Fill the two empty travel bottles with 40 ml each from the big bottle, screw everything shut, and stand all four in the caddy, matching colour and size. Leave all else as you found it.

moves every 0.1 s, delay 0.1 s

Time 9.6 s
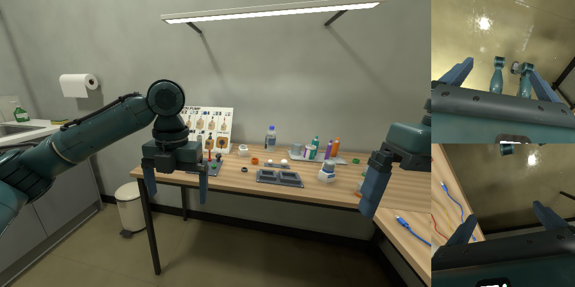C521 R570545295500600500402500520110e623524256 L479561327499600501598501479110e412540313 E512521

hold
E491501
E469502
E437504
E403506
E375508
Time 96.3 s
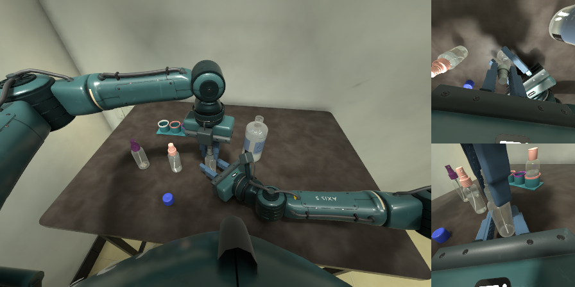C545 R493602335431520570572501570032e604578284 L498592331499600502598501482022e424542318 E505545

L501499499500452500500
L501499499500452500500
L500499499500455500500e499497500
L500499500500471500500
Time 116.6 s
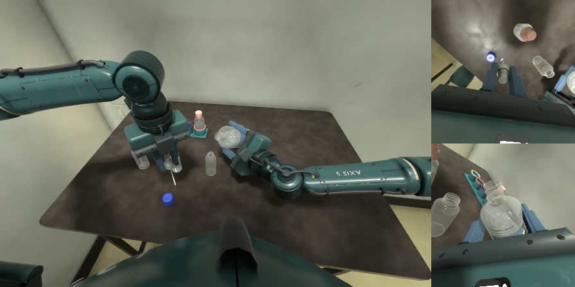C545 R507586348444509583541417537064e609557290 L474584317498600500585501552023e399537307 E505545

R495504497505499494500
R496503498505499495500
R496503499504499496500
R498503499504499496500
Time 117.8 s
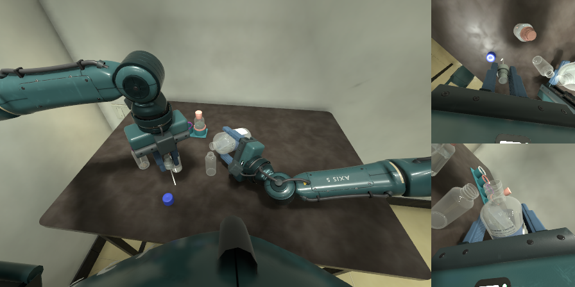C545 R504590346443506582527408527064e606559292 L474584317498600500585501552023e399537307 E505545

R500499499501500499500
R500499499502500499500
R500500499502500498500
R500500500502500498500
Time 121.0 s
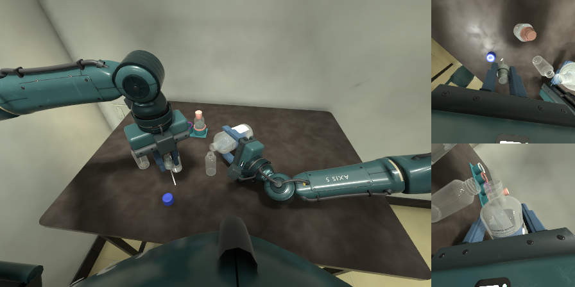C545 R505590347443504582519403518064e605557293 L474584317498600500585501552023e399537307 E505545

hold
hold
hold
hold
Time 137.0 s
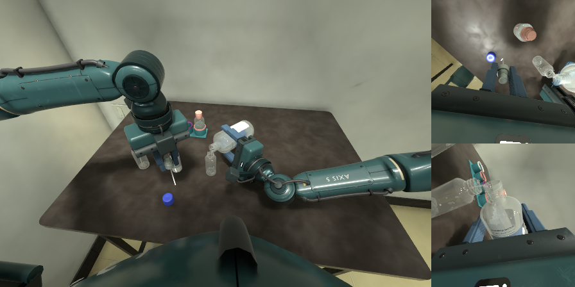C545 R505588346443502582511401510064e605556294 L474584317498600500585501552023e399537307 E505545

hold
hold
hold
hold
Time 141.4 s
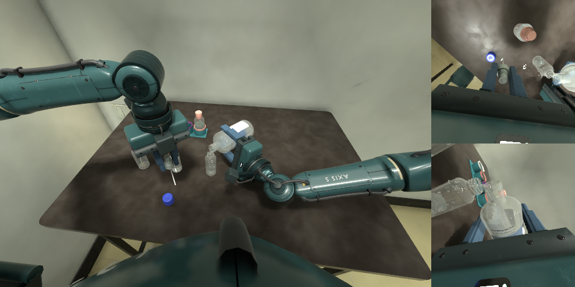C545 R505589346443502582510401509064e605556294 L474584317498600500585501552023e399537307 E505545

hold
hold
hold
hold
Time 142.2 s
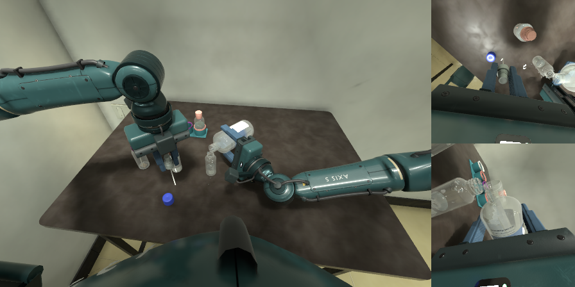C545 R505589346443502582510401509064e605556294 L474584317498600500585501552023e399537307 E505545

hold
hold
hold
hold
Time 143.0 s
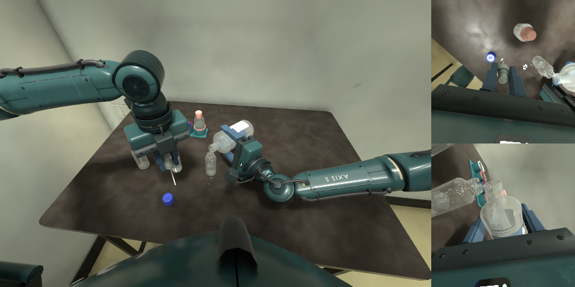C545 R505589346443502582510401509064e605556294 L474584317498600500585501552023e399537307 E505545

hold
hold
hold
hold
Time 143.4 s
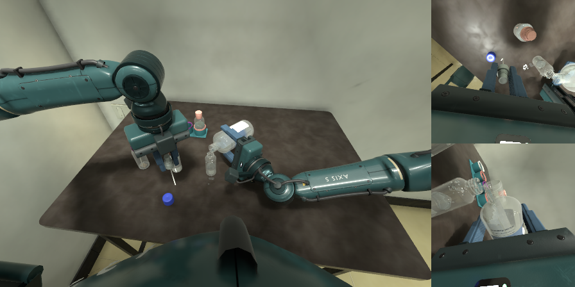C545 R505589346443502582510401509064e605556294 L474584317498600500585501552023e399537307 E505545

hold
hold
hold
hold
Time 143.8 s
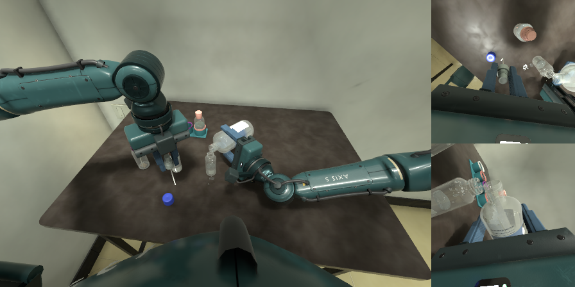C545 R505589346443502582510401509064e605556294 L474584317498600500585501552023e399537307 E505545

hold
hold
hold
hold
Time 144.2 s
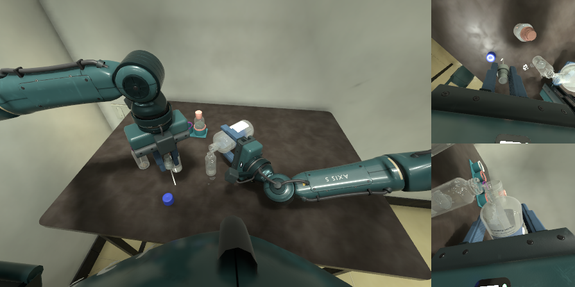C545 R505589346443502582510401509064e605556294 L474584317498600500585501552023e399537307 E505545

hold
hold
hold
hold
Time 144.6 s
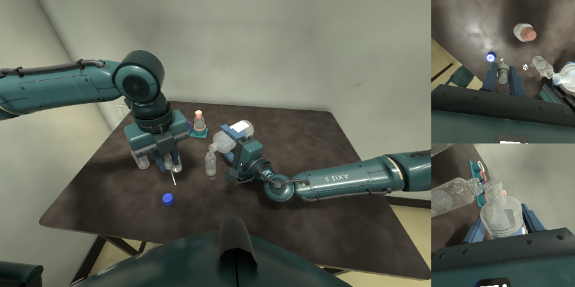C545 R505589346443502582510401509064e605556294 L474584317498600500585501552023e399537307 E505545

hold
hold
hold
hold
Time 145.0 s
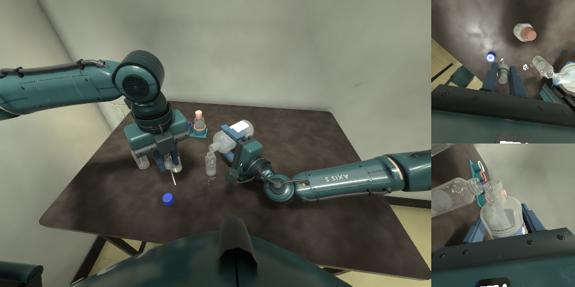C545 R505589346443502582510401509064e605556294 L474584317498600500585501552023e399537307 E505545

hold
hold
hold
hold
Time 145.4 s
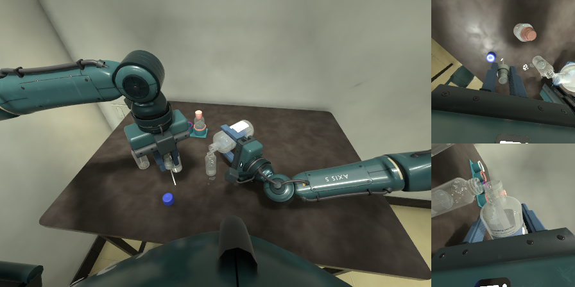C545 R505589346443502582510401509064e605556294 L474584317498600500585501552023e399537307 E505545

hold
hold
hold
hold
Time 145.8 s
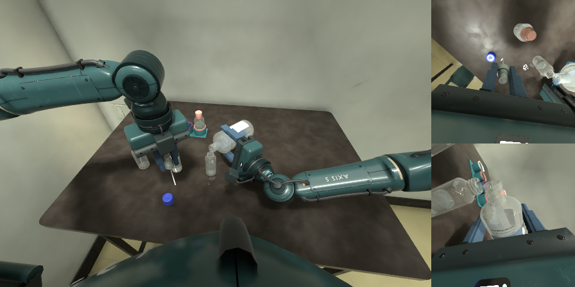C545 R505589346443502582510401509064e605556294 L474584317498600500585501552023e399537307 E505545

hold
hold
hold
hold
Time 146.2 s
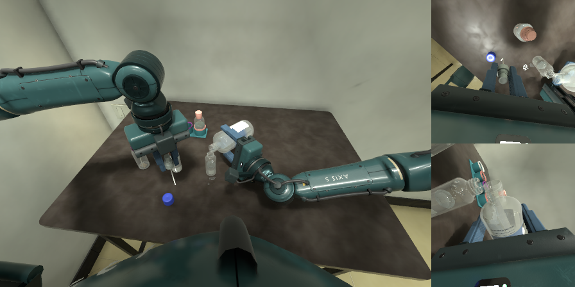C545 R505589346443502582510401509064e605556294 L474584317498600500585501552023e399537307 E505545

hold
hold
hold
hold
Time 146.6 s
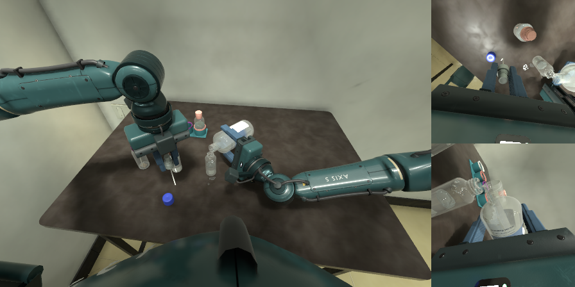C545 R505589346443502582510401509064e605556294 L474584317498600500585501552023e399537307 E505545

hold
hold
hold
hold
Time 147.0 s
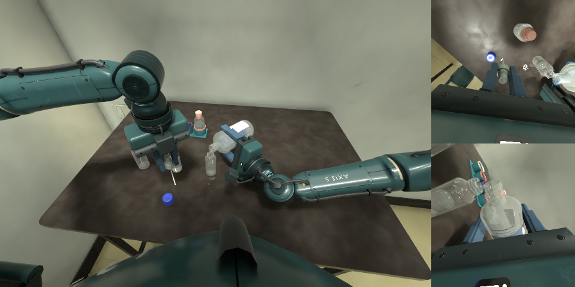C545 R505589346443502582510401509064e605556294 L474584317498600500585501552023e399537307 E505545

hold
hold
hold
hold
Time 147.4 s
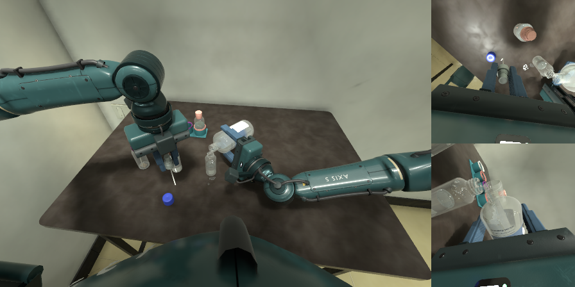C545 R505589346443502582510401509064e605556294 L474584317498600500585501552023e399537307 E505545

hold
hold
hold
hold
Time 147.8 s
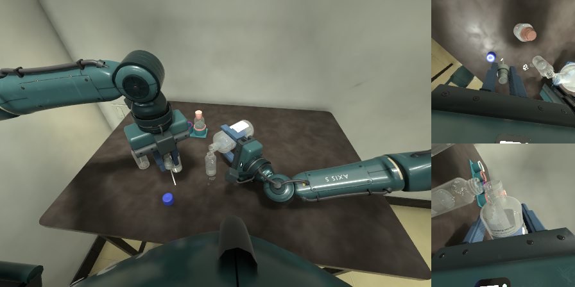C545 R505589346443502582510401509064e605556294 L474584317498600500585501552023e399537307 E505545

hold
hold
hold
hold
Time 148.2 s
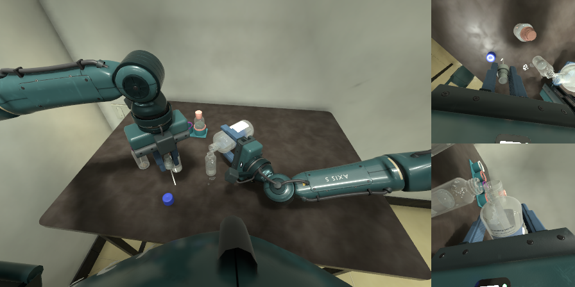C545 R505589346443502582510401509064e605556294 L474584317498600500585501552023e399537307 E505545

hold
hold
hold
hold
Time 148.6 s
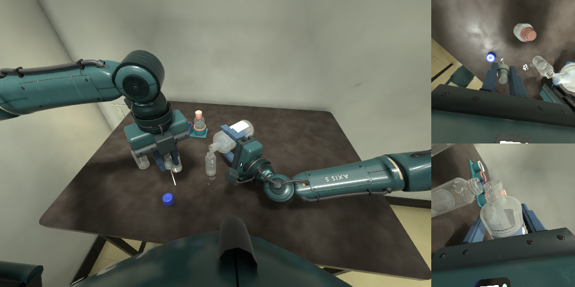C545 R505589346443502582510401509064e605556294 L474584317498600500585501552023e399537307 E505545

R501499501
hold
hold
hold
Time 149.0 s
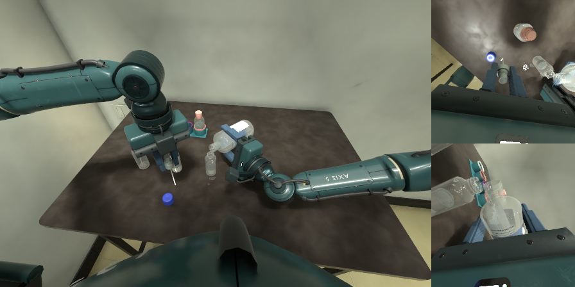C545 R505588347443502582510401509064e605556294 L474584317498600500585501552023e399537307 E505545

hold
R500500500
hold
hold
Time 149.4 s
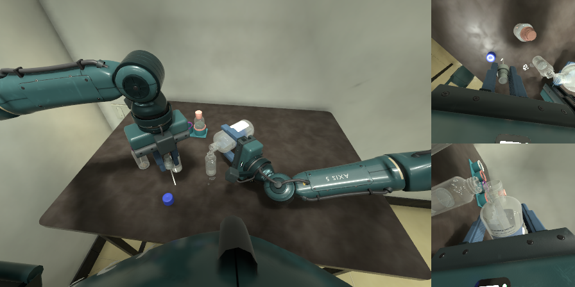C545 R505588347443502582510401509064e605556294 L474584317498600500585501552023e399537307 E505545

hold
hold
hold
hold
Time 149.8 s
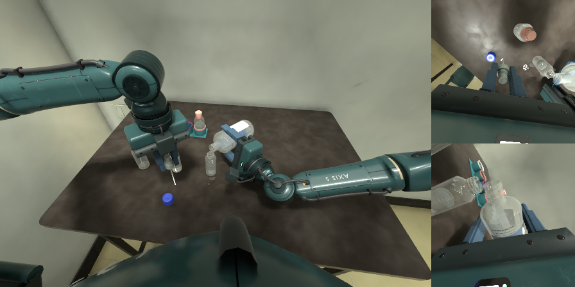C545 R505589347443502582510401509064e605556294 L474584317498600500585501552023e399537307 E505545

hold
hold
hold
hold
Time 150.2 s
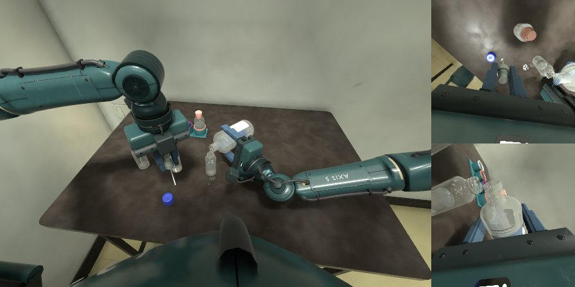C545 R505589347443502582510401509064e605556294 L474584317498600500585501552023e399537307 E505545

hold
hold
hold
hold
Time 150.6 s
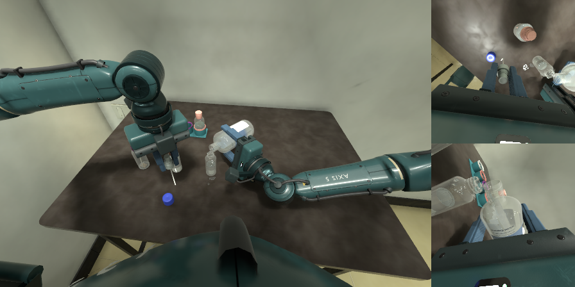C545 R505589347443502582510401509064e605556294 L474584317498600500585501552023e399537307 E505545

hold
hold
hold
hold
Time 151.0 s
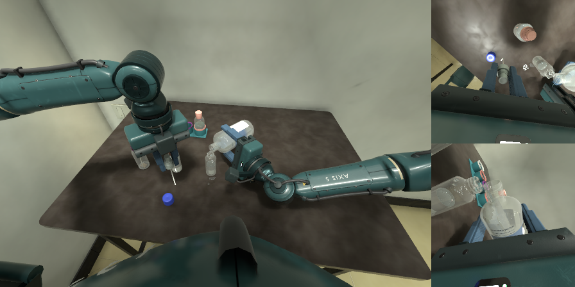C545 R505589347443502582510401509064e605556294 L474584317498600500585501552023e399537307 E505545

hold
hold
hold
hold
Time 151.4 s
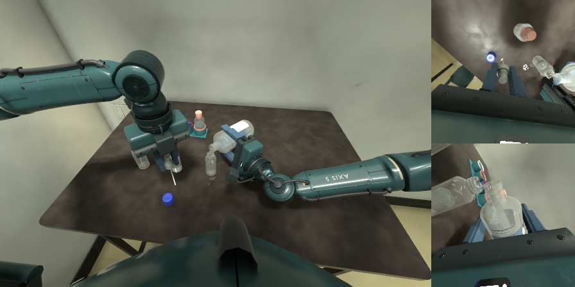C545 R505589347443502582510401509064e605556294 L474584317498600500585501552023e399537307 E505545

hold
hold
hold
hold
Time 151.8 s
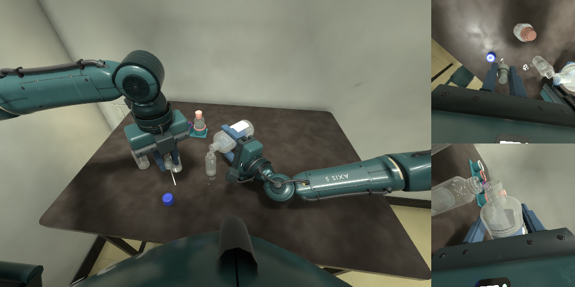C545 R505589347443502582510401509064e605556294 L474584317498600500585501552023e399537307 E505545

hold
hold
hold
hold
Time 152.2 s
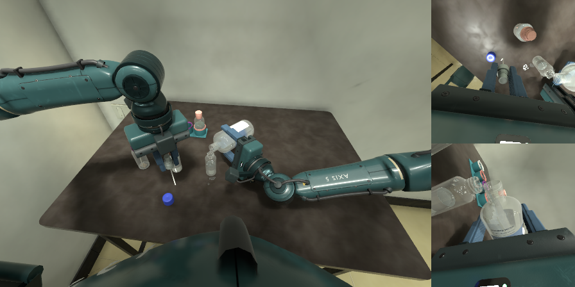C545 R505589347443502582510401509064e605556294 L474584317498600500585501552023e399537307 E505545

hold
hold
hold
hold
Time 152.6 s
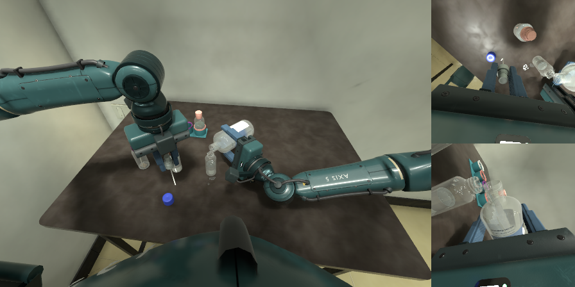C545 R505589347443502582510401509064e605556294 L474584317498600500585501552023e399537307 E505545

hold
hold
hold
hold
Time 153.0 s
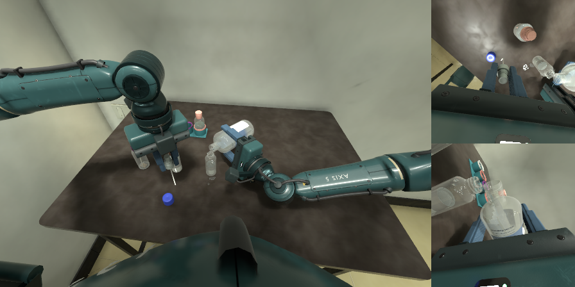C545 R505589347443502582510401509064e605556294 L474584317498600500585501552023e399537307 E505545

hold
hold
hold
hold
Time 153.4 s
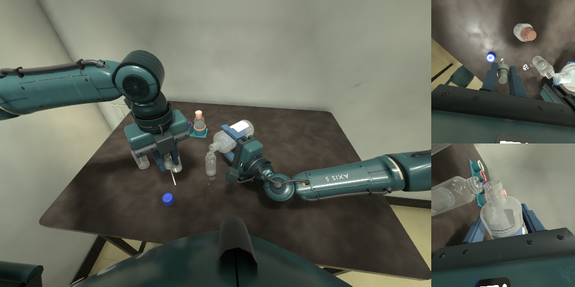C545 R505589347443502582510401509064e605556294 L474584317498600500585501552023e399537307 E505545

hold
hold
hold
hold
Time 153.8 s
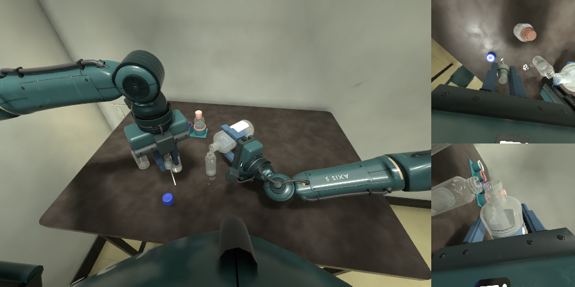C545 R505589347443502582510401509064e605556294 L474584317498600500585501552023e399537307 E505545

hold
hold
hold
hold
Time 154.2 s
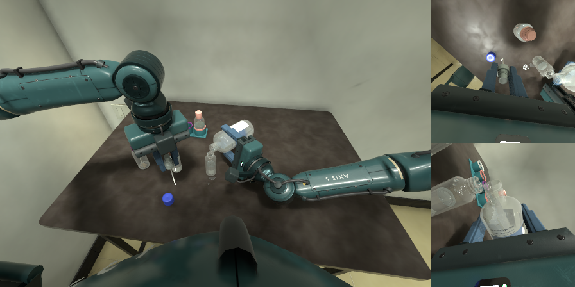C545 R505589347443502582510401509064e605556294 L474584317498600500585501552023e399537307 E505545

hold
hold
hold
hold
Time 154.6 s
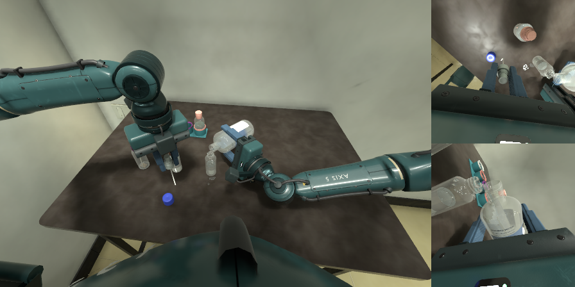C545 R505589347443502582510401509064e605556294 L474584317498600500585501552023e399537307 E505545

hold
R500499501
hold
hold
